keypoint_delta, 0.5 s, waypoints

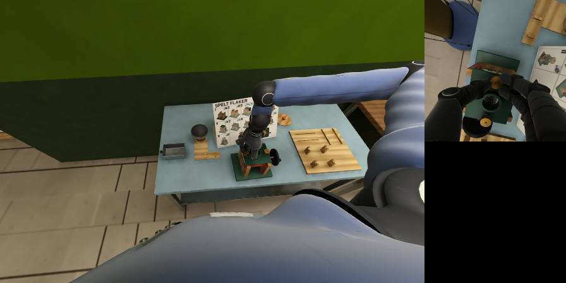R 180 719 395, 0 100 0, -31 0 95, 14, tips 0 -19 176, 15 18 178, -15 18 178. Base. Camera 895, 0 84 54, 100 0 0

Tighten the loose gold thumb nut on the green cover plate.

R501494501514500502485500496t500498500i500501500m500502500 B500500500
